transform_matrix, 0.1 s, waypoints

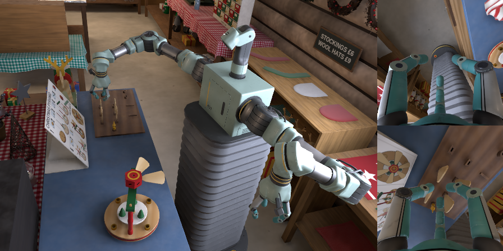R 444 -583 158, -1 -17 -98, -99 16 -2, 29, tips 0 -23 146, 20 11 146, -19 11 146. L 223 493 310, 1 -1 -100, 99 -11 1, 55, tips 0 36 147, 31 -18 147, -30 -18 147. Base. Camera 798 874 1066, -44 -68 -59, -87 48 10
right matrix: -0.156 -0.988 -0.008 0.444 -0.972 0.155 -0.174 -0.583 0.173 -0.019 -0.985 0.158; gripper: 0.029; thumb: 0.000 -0.023 0.146; index: 0.020 0.011 0.146; middle: -0.019 0.011 0.146
left matrix: 0.111 0.994 0.012 0.223 0.994 -0.111 -0.010 0.493 -0.009 0.013 -1.000 0.310; gripper: 0.055; thumb: 0.000 0.036 0.147; index: 0.031 -0.018 0.147; middle: -0.030 -0.018 0.147
base: 0.000 0.000 0.000

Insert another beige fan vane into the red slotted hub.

right matrix: -0.189 -0.981 -0.037 0.445 -0.957 0.193 -0.215 -0.603 0.218 -0.005 -0.976 0.141; middle: -0.019 0.012 0.146
left matrix: 0.107 0.994 0.014 0.223 0.994 -0.107 -0.002 0.494 -0.001 0.014 -1.000 0.310; gripper: 0.054; thumb: 0.000 0.036 0.146; index: 0.030 -0.018 0.146; middle: -0.030 -0.017 0.146
base: 0.000 0.001 0.000
